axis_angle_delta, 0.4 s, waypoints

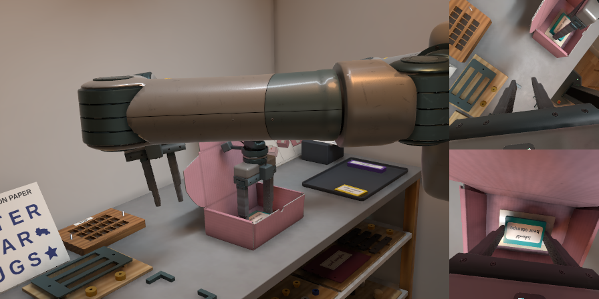R 639 -56 27, 0 0 -100, 8 -100 0, 98. L 648 235 182, 1 -21 -98, -66 -74 15, 40. Base. Camera -241 964 646, 66 -69 -30, -73 -69 -4

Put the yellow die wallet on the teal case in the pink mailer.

right position: 0.0 0.0 -0.1; rotation: -0.57 0.82 -0.02 0.1; gripper: 11.3
left position: 0.0 0.0 0.0; rotation: 0.96 0.02 0.28 0.1
base: 0.0 0.0 0.0
